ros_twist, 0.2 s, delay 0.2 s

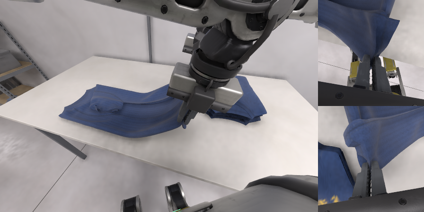R 468 -239 194, 8 13 -99, 50 85 15, 4. L 261 -120 195, 8 13 -99, -50 -85 -15, 6. Base. Head -14 46. Camera 118 -20 404, 68 -17 -72, -25 -97 0

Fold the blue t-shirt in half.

right_twist: {linear: {x: -0.002, y: -0.001, z: 0.096}, angular: {x: 0.10, y: -0.06, z: 0.00}}
right_gripper: {position: 0.000}
left_twist: {linear: {x: -0.002, y: -0.004, z: 0.094}, angular: {x: 0.11, y: -0.05, z: 0.00}}
left_gripper: {position: 0.007}
cmd_vel: {linear: {x: 0.000, y: 0.000}, angular: {z: 0.00}}
head: {pan: 0.00, tilt: 0.00}
